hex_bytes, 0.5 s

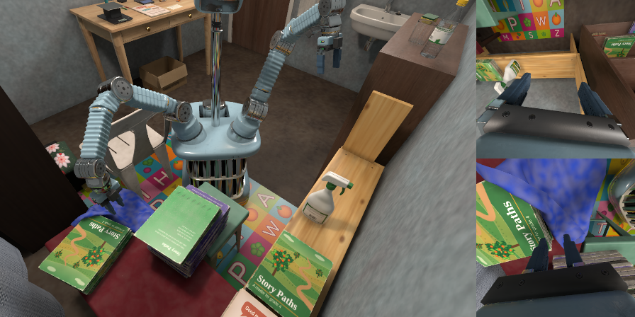R -423 884 519, 12 99 -6, 47 0 88, 32. L 410 466 967, 21 94 -27, 79 0 61, 94. Camera 1476, 5 73 68, 100 -7 0

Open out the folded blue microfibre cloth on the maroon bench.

5E6A699E081874884DA88800801800800800800000
